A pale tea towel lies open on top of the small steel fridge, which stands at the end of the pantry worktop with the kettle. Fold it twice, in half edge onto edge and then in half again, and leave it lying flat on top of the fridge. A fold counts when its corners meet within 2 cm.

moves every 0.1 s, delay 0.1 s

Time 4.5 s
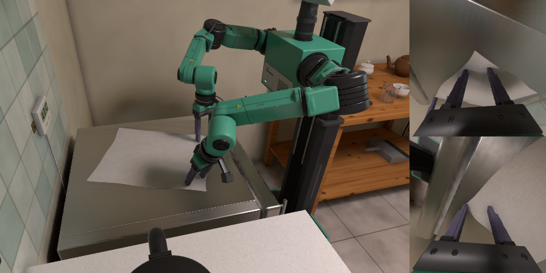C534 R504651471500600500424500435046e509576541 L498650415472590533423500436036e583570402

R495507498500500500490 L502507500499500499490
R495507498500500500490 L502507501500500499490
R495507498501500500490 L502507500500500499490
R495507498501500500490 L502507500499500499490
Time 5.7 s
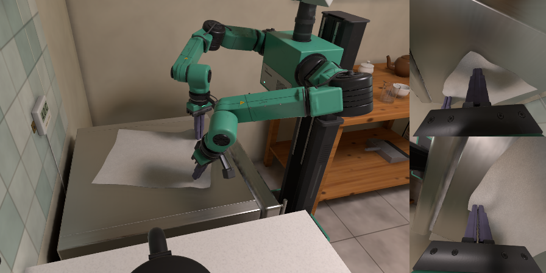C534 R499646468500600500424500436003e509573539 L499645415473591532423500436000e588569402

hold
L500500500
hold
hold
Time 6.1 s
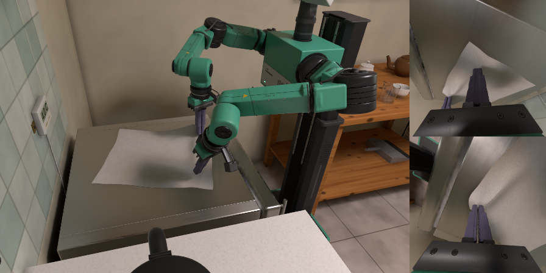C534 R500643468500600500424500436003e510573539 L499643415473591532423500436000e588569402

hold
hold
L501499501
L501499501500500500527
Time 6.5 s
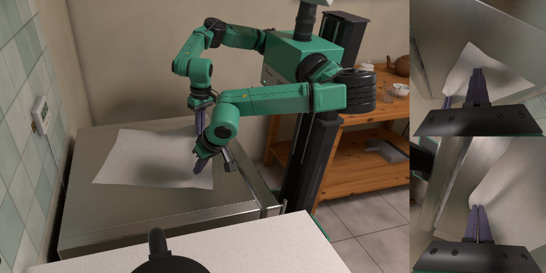C534 R500643468500600500424500436003e510573539 L499642415473591532423500436000e588569402

L503500501500499500500
L506501502500498500540
L508503503500497500535
L508505503500497500500
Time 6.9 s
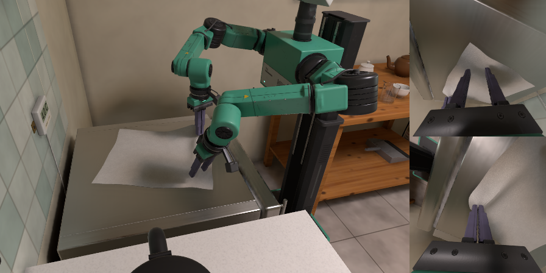C534 R500644468500600500424500436003e510573539 L501643416472591532425500434052e590570401

L507510502500498500500
L503514502
L501515502
L501514501
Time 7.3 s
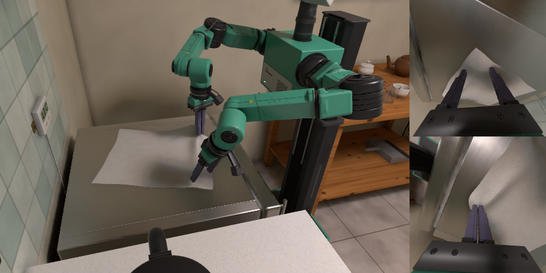C534 R500643468500600500424500436003e510573539 L502648416471591531426500432054e591572401

L501509501
hold
hold
hold
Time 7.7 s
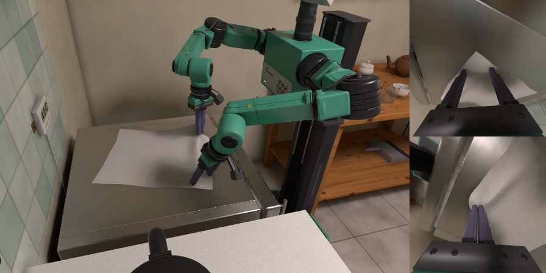C534 R500643468500600500424500436003e510573539 L502650416471590531426500432054e590572401

hold
L503507501499500499490
L503507502499500499490
L503507502500500499490
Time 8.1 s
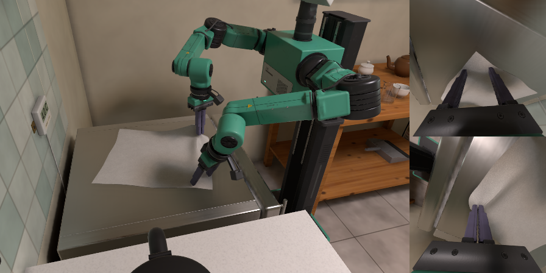C534 R500643468500600500424500435003e510573539 L502650416471590531427500432044e590572401

L503507502500500499490
L503507502499500499490
L503507502499500499490
L503507502
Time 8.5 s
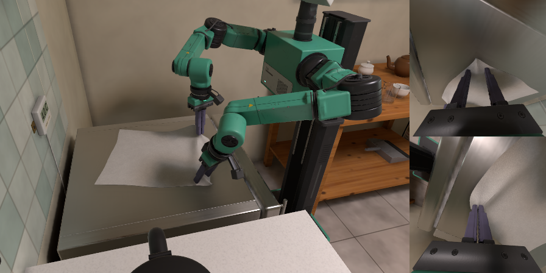C534 R500643468500600500424500436003e510573539 L503650417471591531427499432025e591572401

L503507501500500499490
L503507502
L503507502500500499492
L504507502
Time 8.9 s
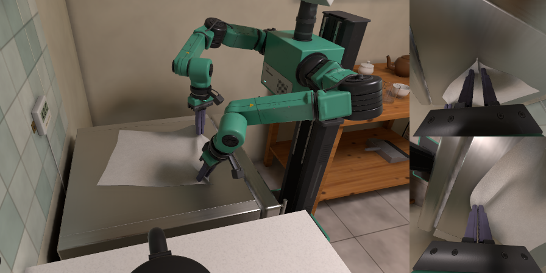C534 R500643468500600500424500436003e510573539 L503650417471590531426499432006e591572401

hold
L504507502
L504505502
L504498502
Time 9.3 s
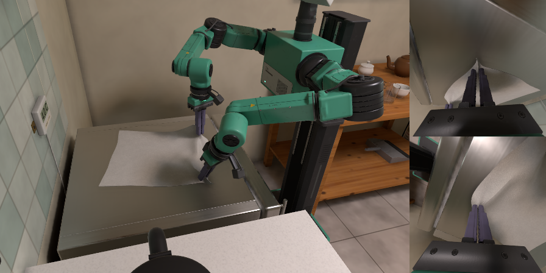C534 R500643468500600500424500435003e510573539 L504650418470590531426499432005e592572401

L504489502500500499495
L502480501
L501477502
L501485502
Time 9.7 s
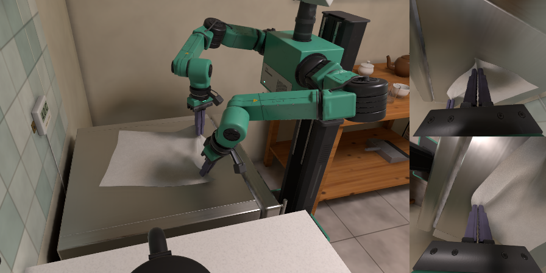C534 R500643468500600500424500436003e510573539 L504643418471591531427500432002e595572401

hold
hold
hold
hold
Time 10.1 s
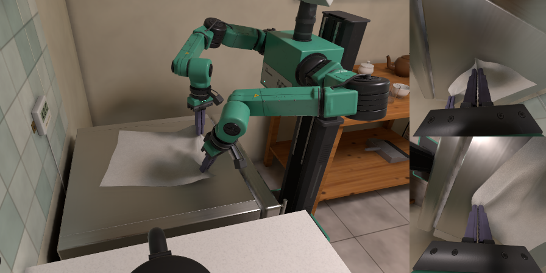C534 R500644468500600500424500436003e510573539 L504642418471591531426500432002e595572401

hold
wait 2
R499491507500496500500 L505490507499497500500
R498481514499492501500 L509479514499493499500
R498472520499489502500 L513468520499490499500
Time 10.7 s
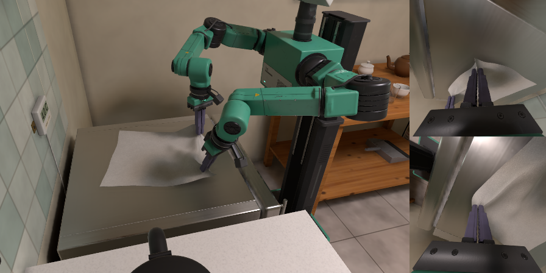C534 R499641470500600500426500432003e509571542 L505640419470591529429500430002e598573401

R498466523499486502500 L515462524499488499500
R498463522499486502500 L515459523499487499500
R498463521499487502500 L514458520499488499500
R499462518499489503500 L513456517499491500500
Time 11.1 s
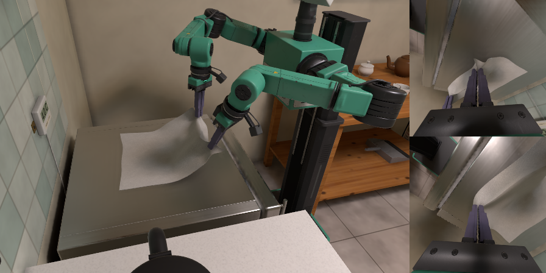C534 R498626479496600497441495419003e509564553 L511623429466591522443498418002e604576401

R500460515499492503500 L512455515499492500500
R502459510499495503500 L511453510498494501500
R503458506499498503500 L510451506496497503500
R503458504499500504500 L509451503496498503500e501479506
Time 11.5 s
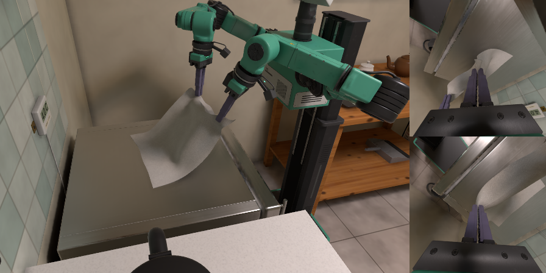C534 R498608483492599493451490413003e512558559 L515603434462591516452495413002e606569402

R504458503498500504500 L507451502496498503500e500476508
R504458503498500504500 L506450501496499503500e500474510
R505458503498501504500 L506449502496499503500e500474511
R506458503497501505500 L505450503496499504500
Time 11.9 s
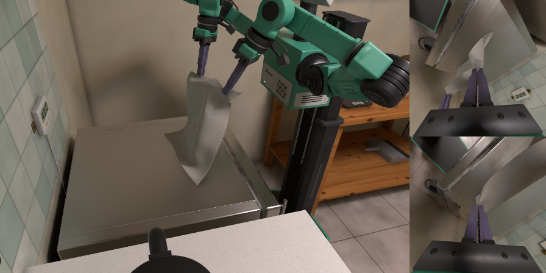C534 R499590484486599490452484414003e516551559 L518582435457590509454487412002e606559406

R505460503497500505500 L503452502496499504500
R504466502498500504500e512485498 L502459502497499504500
R503475502498500503500 L501469501498499503500
R502486501499500502500 L501483500
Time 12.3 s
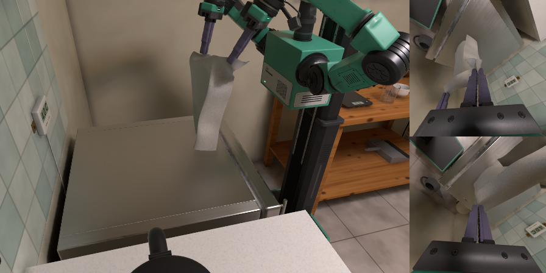C534 R501573485480597485453477415003e521544559 L520563436452588504456481412002e606550411

hold
hold
hold
hold
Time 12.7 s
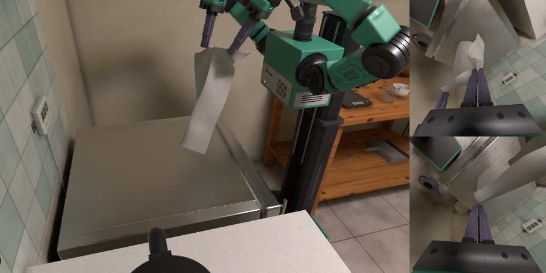C534 R502571485479597485454476415002e521544559 L519560435452588504456480412002e606549412

hold
L501499501499500500500
L501499501
hold
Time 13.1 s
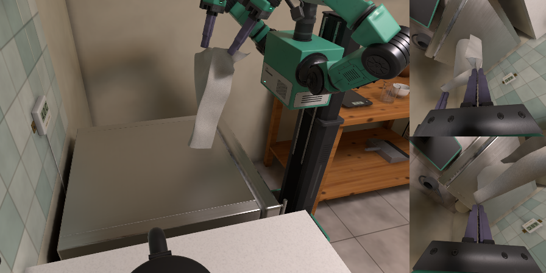C534 R502571485479597485454476415002e521544559 L519560435452588504456480412002e606549412

hold
R501499502
hold
hold
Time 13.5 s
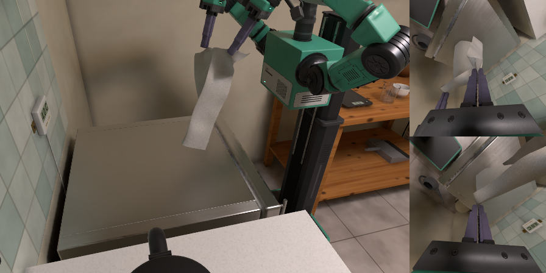C534 R502571485479597485454476415002e521544559 L519560435452588504456480412002e606549412

hold
hold
hold
hold
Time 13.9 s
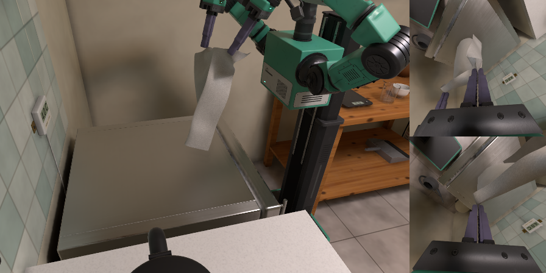C534 R502571485479597485454476415002e521544559 L519560435452588504456480412002e606549412

hold
hold
hold
hold
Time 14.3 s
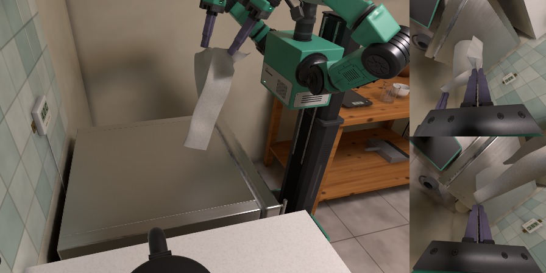C534 R502571485479597485454476415002e521544559 L519560435452588504456480412002e606549412

hold
hold
hold
hold
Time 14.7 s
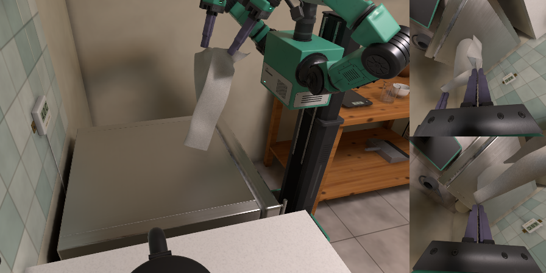C534 R502571485479597485454476415002e521544559 L519560435452588504456480412002e606549412

hold
hold
hold
hold
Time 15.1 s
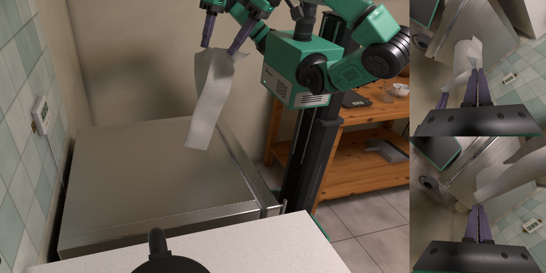C534 R502571485479597485454476415002e521544559 L519560435452588504456480412002e606549412

hold
hold
hold
hold
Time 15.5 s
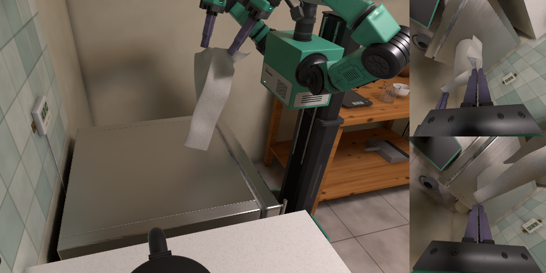C534 R502571485479597485454476415002e521544559 L519560435452588504456480412002e606549412

hold
hold
hold
R501493502501500499500 L501500501500500494500
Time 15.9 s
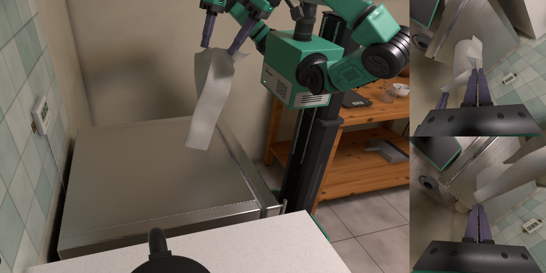C534 R502571485479597485454476415002e521544559 L519560435452588504456480412002e606549412

R501485503502500498500 L501502501500500488500
R500482503502500497500 L500503501499500486500
R500483502502500497500 L500503501499500486500
R500483502502500497500 L501503502500500486500
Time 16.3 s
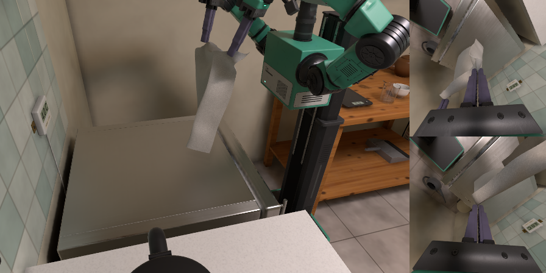C534 R502565485483598487453480414002e523542554 L519561435468595504453488413002e599542417

R501484502502500497500e510491487 L502503502500500487500
R502490501 L501501501499500492500
hold
R501498502 L502499501500500500500
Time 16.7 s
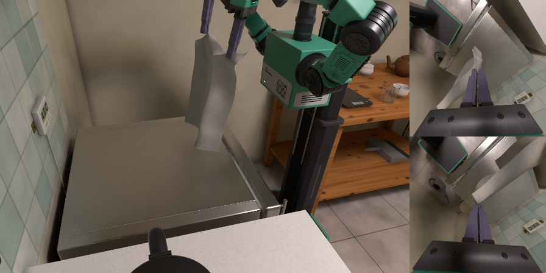C534 R502560485487599489452484414002e526540551 L519563435483598504452495413002e594539420

hold
hold
hold
hold
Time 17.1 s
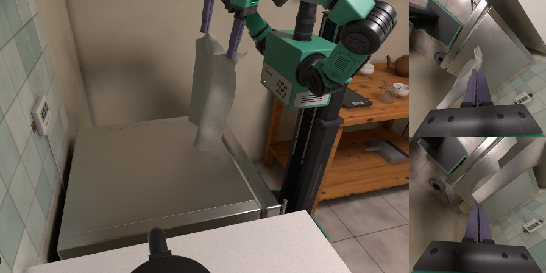C534 R502560485486598489452484414002e526540551 L519563435483598504451495413002e594539420

hold
hold
L501499501
hold
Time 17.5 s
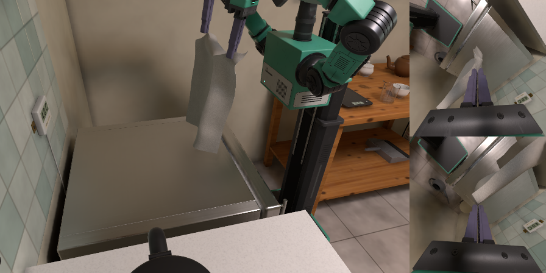C534 R501560485486598489452484414002e526540551 L519563435483598504451495413002e594539420

hold
hold
hold
hold
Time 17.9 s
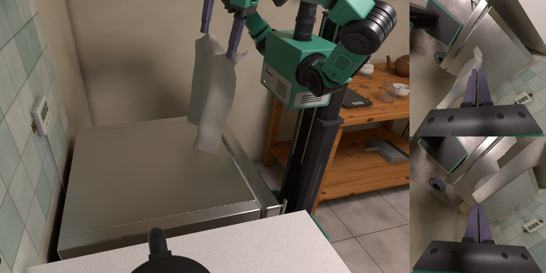C534 R501560485486598489452484414002e526540551 L519563435483598504451495413002e594539420

hold
hold
hold
hold
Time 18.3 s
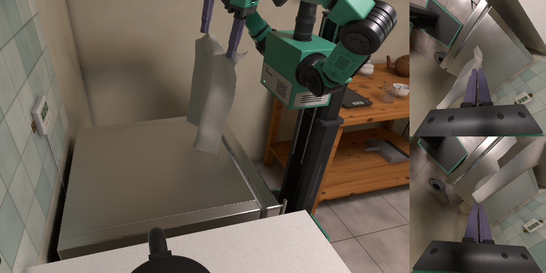C534 R501560485486598489452484414002e526540551 L519563435483598504451495413002e594539420

hold
hold
hold
hold
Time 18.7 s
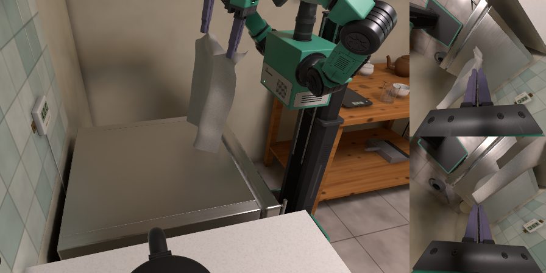C534 R501560485486598489452484414002e526540551 L519563435483598504451495413002e594539420

hold
hold
R493509499500500501500 L493509499500500502500
R485519497 L485519496501500503500
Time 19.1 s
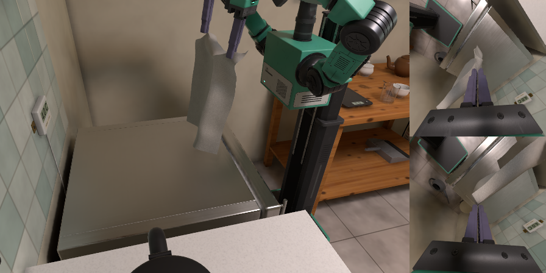C534 R501560485486598489452484414002e525540551 L519563435482598504451495413002e594539420

R478526495499500501500 L479525494501500504500
R474528494499500502500 L475526493501500505500
R473527494498500503500 L473526493501500504500
R474526494498500503500 L473526493500500504500
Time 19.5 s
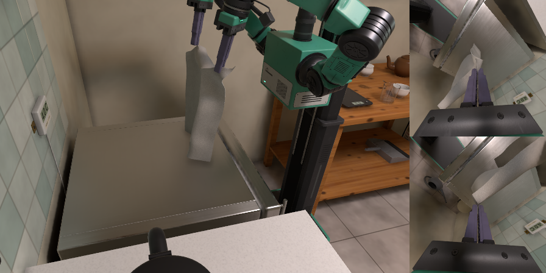C534 R491572482484598488453482414002e521545551 L509574432477597506452494413002e590543417

R473525494497500503500 L473525494500500505500
R472525494497500504500 L473525493501500505500
R472526493497500504500 L472526493501499504500
R472527493498500504500 L472526493500499504500
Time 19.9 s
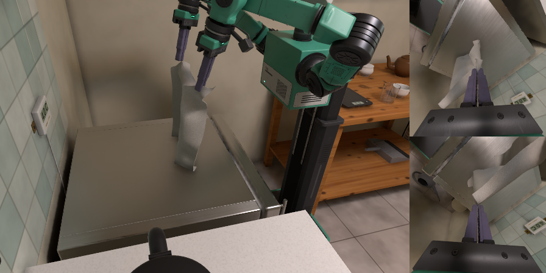C534 R479584479479597485454477415002e516551551 L497586429472596507452493413002e584545415

R472527494498500504500 L473527493500500505500
R473527494497500504500 L474527493501500505500
R475528494497500504500 L475528493501500505500
R477529494497500503500 L476529494500500505500
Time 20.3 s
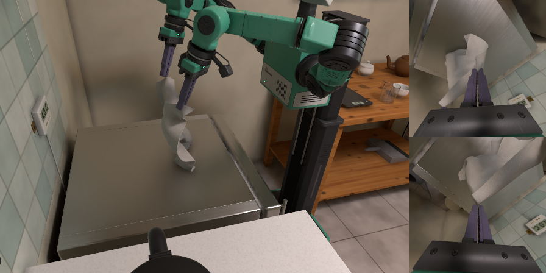C534 R466596475475595482455472415002e513557549 L484599425467594508453491412002e578549414

R477530494498500503500 L477530494500500505500
R479531495498500503500 L479531494501500505500
R482529496498500503500 L482528495501500505500
R486524497498500503500 L486523497501499504500
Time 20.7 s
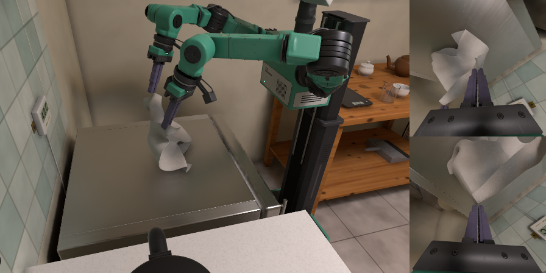C534 R456610472472594479456468416002e510565546 L474613422462592510453490412002e572554414

R493513499 L493513499
R499503501
hold
hold
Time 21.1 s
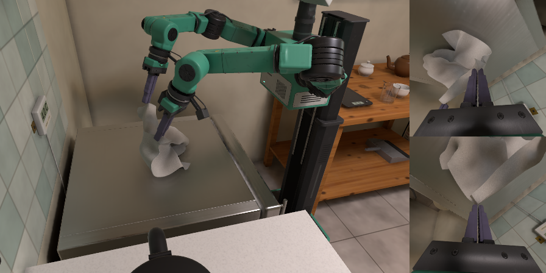C534 R453615471470593478456466417002e510567546 L471618421459591510454489412002e571555413

hold
hold
hold
L501499501
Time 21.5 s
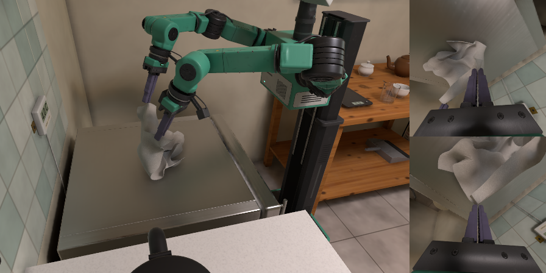C534 R453615471470593478457466417002e510567546 L471618421459591510454489412002e571555413

hold
hold
hold
hold
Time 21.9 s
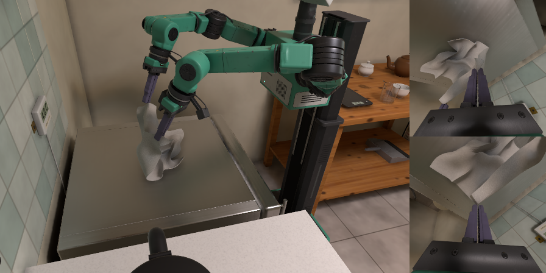C534 R453615471470593478457466417002e510567546 L471618421459591510454489412002e571555413

hold
hold
hold
hold
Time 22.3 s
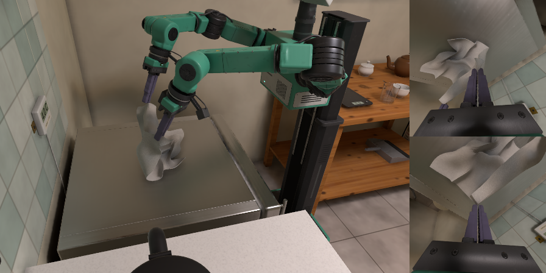C534 R453615471470593478457466417002e510567546 L471618421459591510454489412002e571555413

hold
hold
hold
hold
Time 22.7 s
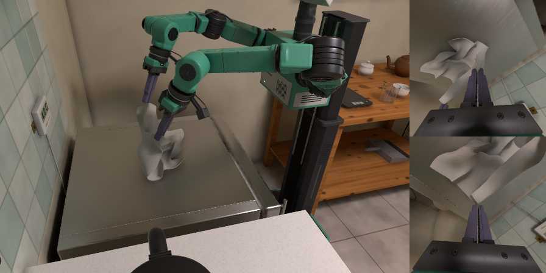C534 R453615471470593478457466417002e510567546 L471618421459591510454489412002e571555413

hold
R503487501 L503488501498500499500
R506474501499500499500 L506475500497500498500
R510463501498500499500 L510465500496500496500
